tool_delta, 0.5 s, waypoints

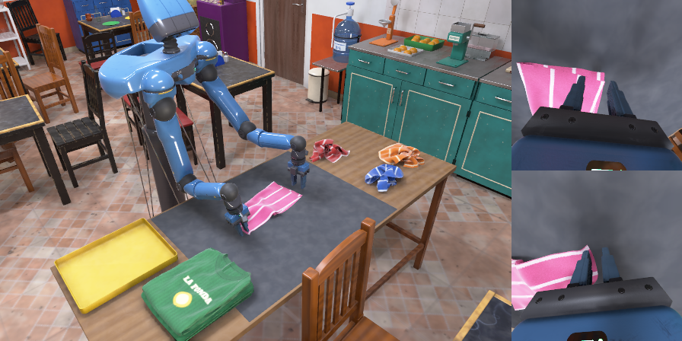R -95 1157 1253, 20 98 3, -75 17 -64, 22. L 172 1118 1533, 3 100 -4, 77 -5 -64, 42. Base. Camera 1981, -2 56 83, 100 3 0

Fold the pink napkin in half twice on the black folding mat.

R500505498500500500500 L500500500500500500499 B500500500
